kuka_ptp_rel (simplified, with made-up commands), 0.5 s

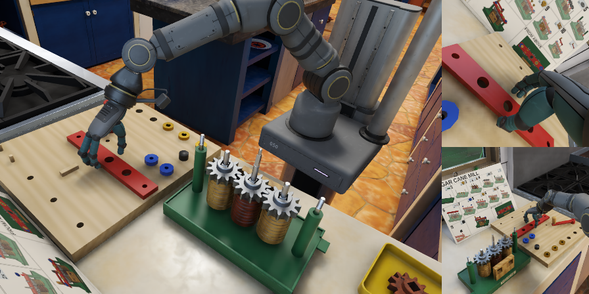R joints 28 42 4 71 26 37 -47, 613 -198 47, 0 0 -100, 100 7 0, 48, tips 13 10 105, 18 69 105, 4 72 105. Torso joints 532. Base. Camera 846 267 471, -63 -48 -61, -67 74 11

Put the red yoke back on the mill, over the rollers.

PTP_REL {A1 0.17, A2 0.54, A3 0.41, A4 0.73, A5 0.27, A6 -1.23, A7 -0.62}
GRIP(49.9)
SET_thumb({thumb_x -0.4, thumb_y -3.9, thumb_z 0.0})
SET_index({index_x 0.0, index_y 1.2, index_z 0.0})
SET_middle({middle_x 0.0, middle_y -1.2, middle_z 0.0})
